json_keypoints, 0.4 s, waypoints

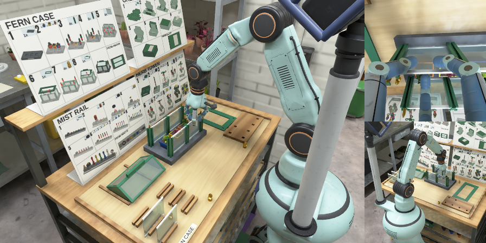R 462 -74 132, 6 -3 -100, 60 80 2, 30, tips 0 -23 146, 20 12 147, -20 12 146. Base. Camera -25 793 810, 44 -69 -57, -84 -54 0
{"arm": {"points": [454.9, -70.5, 251.3, 447.5, -93.7, 131.2, 477.5, -53.8, 132.0], "thumb": [0.0, -23.0, 146.3], "index": [19.8, 11.7, 146.9], "middle": [-19.8, 11.6, 146.3]}, "base": [0.0, 0.0, 0.000]}

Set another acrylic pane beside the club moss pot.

{"arm": {"points": [444.4, -25.8, 288.7, 434.4, -52.8, 168.5, 469.8, -5.5, 169.4], "thumb": [0.0, -28.0, 146.3], "index": [23.7, 13.7, 145.9], "middle": [-23.8, 13.6, 146.3]}, "base": [0.2, 0.1, 0.000]}
